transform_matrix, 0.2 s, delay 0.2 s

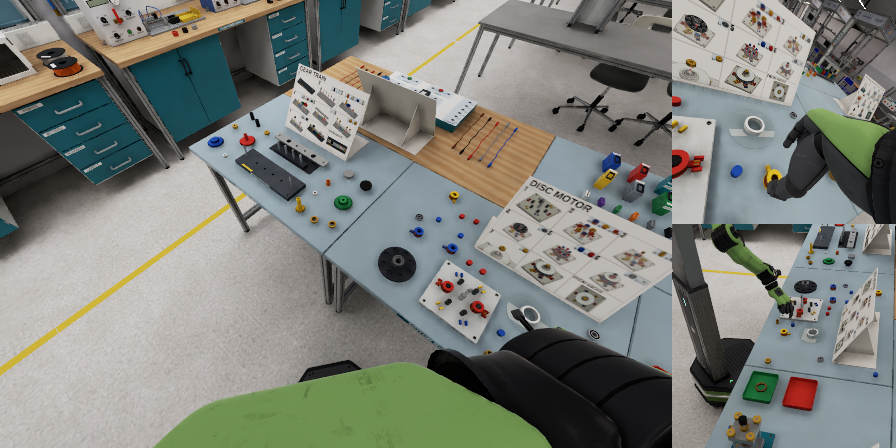R 142 -552 110, 3 -4 -100, 7 -100 4, 37, tips 15 11 124, 15 82 125, 6 44 74, -10 40 66. Base. Head -10 56. Camera 120 -13 854, 55 -10 -83, -18 -98 0
matrix: 0.997 0.067 0.029 0.142 0.068 -0.997 -0.040 -0.552 0.026 0.042 -0.999 0.110; gripper: 0.037; thumb: 0.015 0.011 0.124; index: 0.015 0.082 0.125; middle: 0.006 0.044 0.074; ring: -0.010 0.040 0.066
base: 0.000 0.000 0.000
head: -0.178 0.981

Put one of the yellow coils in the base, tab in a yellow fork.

matrix: 1.000 -0.012 0.014 0.117 -0.012 -0.999 -0.031 -0.567 0.015 0.031 -0.999 0.071; thumb: 0.015 0.012 0.124
base: 0.000 0.000 -0.001
